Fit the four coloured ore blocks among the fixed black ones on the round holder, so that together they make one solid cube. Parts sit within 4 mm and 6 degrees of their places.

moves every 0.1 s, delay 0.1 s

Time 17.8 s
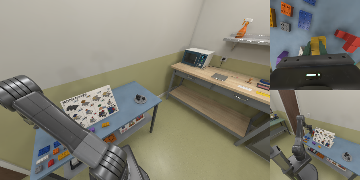C537 R348676350499600500413499549026e397549311

R501490501
R501496500
hold
hold
R502488496
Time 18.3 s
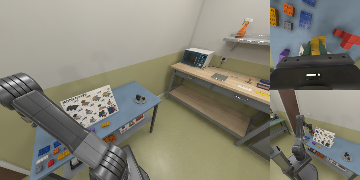C537 R348673350500600500413500549026e399547311

R503476491
R504465482500498500500
R506459474500496500500
R513456472500492500500
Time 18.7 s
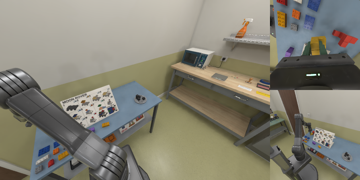C537 R349662344500600500412500547026e403541307

R522456477500487500500
R535463496500485500500
R546472514499484499500
R549482525499483499500
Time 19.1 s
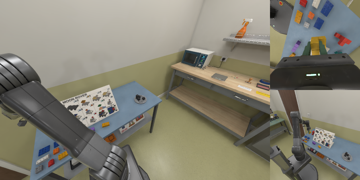C537 R360645339499600500404499529026e418527299

R548488530500482499500
R546492531500481500500
R544494531500480500500
R543496532501480499500
